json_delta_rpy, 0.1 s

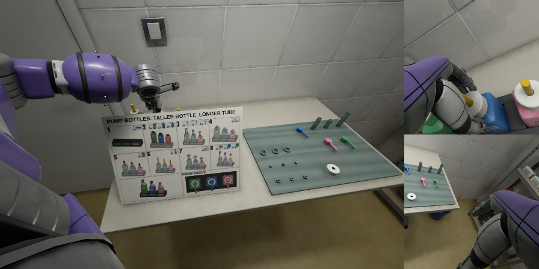R 438 -400 408, 0 0 -100, 100 0 0, 96, tips 15 -12 123, 21 106 124, 4 106 125, -13 107 122. L 439 509 148, 0 -1 -100, -49 -87 1, 47, tips 15 -15 125, 23 -78 125, 6 -78 125, -10 -40 66. Base. Head 37 46. Camera 133 49 557, 56 42 -71, 60 -80 0

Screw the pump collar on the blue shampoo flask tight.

{"left": {"position": {"x": -0.2, "y": -0.4, "z": -0.3}, "rotation": {"roll": 0.0, "pitch": 0.1, "yaw": 7.3}, "grip": 0.41, "thumb": {"thumb_x": 0.0, "thumb_y": -3.0, "thumb_z": 0.0}, "index": {"index_x": 0.0, "index_y": 4.0, "index_z": 0.0}, "middle": {"middle_x": 0.0, "middle_y": 4.6, "middle_z": 0.0}}}
